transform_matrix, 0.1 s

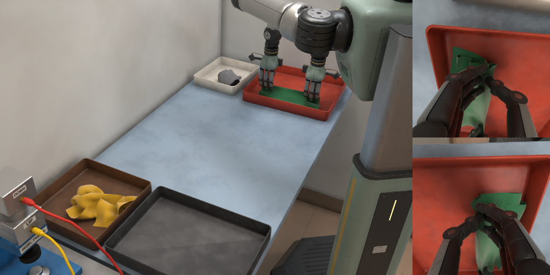R 464 52 51, 0 1 -100, -85 53 0, 0, tips 0 -7 146, 23 -1 144, 0 10 148, -23 0 146. L 571 219 58, -3 2 -100, 81 -58 -4, 3, tips 0 16 145, 23 0 146, 0 -4 148, -23 1 146. Base. Camera -1071 699 933, 82 -10 -56, -12 -99 0
right matrix: -0.535 -0.845 0.003 0.464 -0.845 0.535 0.008 0.052 -0.008 0.002 -1.000 0.051; gripper: 0.000; thumb: 0.000 -0.007 0.146; index: 0.023 -0.001 0.144; middle: 0.000 0.010 0.148; ring: -0.023 0.000 0.146
left matrix: 0.580 0.814 -0.030 0.571 0.814 -0.580 0.018 0.219 -0.003 -0.035 -0.999 0.058; gripper: 0.003; thumb: 0.000 0.016 0.145; index: 0.023 0.000 0.146; middle: 0.000 -0.004 0.148; ring: -0.023 0.001 0.146
base: 0.000 0.000 0.000

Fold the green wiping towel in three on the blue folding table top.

right matrix: -0.549 -0.836 0.002 0.462 -0.836 0.549 0.006 0.052 -0.006 0.002 -1.000 0.056; thumb: 0.000 0.007 0.140; middle: 0.000 -0.002 0.144; ring: -0.023 -0.004 0.144
left matrix: 0.580 0.814 -0.023 0.571 0.814 -0.580 0.016 0.219 0.000 -0.028 -1.000 0.063; gripper: 0.000; thumb: 0.000 0.011 0.144; middle: 0.000 0.003 0.145; ring: -0.023 0.003 0.145
